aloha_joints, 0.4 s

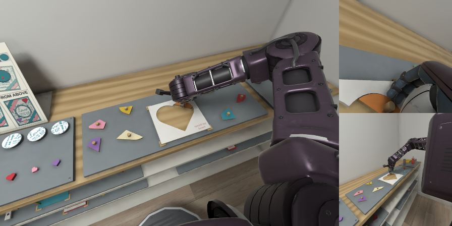R joints 98 48 -126 112 45 -78 122, 506 -252 36, 4 -4 -100, 71 -70 6, 22, tips 13 22 105, 20 56 105, 5 56 105, -9 34 55, -18 33 50. Torso joints 634. Base. Head -22 52. Camera 121 -31 528, 57 -23 -79, -37 -93 0
[1.712, 0.836, -2.193, 1.950, 0.783, -1.367, 2.136, 0.27, 0.013, 0.022, 0.105, 0.020, 0.056, 0.105, 0.005, 0.056, 0.105, -0.009, 0.034, 0.055, -0.018, 0.033, 0.050, 0.634, 0.000, 0.000, 0.000, -0.383, 0.908]

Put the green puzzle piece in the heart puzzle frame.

[1.741, 0.853, -2.182, 1.968, 0.804, -1.379, 2.108, 0.27, 0.013, 0.022, 0.105, 0.020, 0.056, 0.105, 0.005, 0.056, 0.105, -0.009, 0.034, 0.055, -0.018, 0.033, 0.050, 0.634, 0.000, 0.000, 0.000, -0.382, 0.908]
